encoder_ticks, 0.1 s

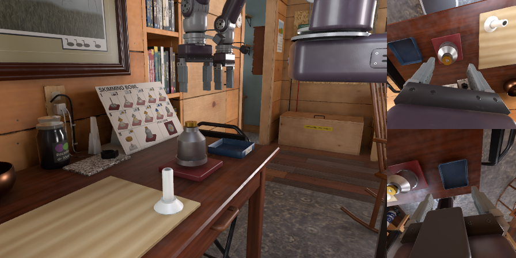R joints 2 32 17 102 0 30 -2, 448 -203 1027, -1 0 -100, 0 -100 0, 94. L joints -19 28 20 102 0 31 -3, 421 64 1041, 0 0 -100, 37 93 0, 78. Torso joints 830. Base. Camera 12 752 1103, 50 -83 -23, -86 -52 -1
2070,2413,2240,3207,2045,2388,2029,94,1829,2363,2271,3213,2046,2395,2019,78,830,0,0,2048

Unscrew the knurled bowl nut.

2053,2512,2228,3106,2048,2394,2042,94,1824,2386,2273,3192,2045,2391,1922,74,830,0,0,2048
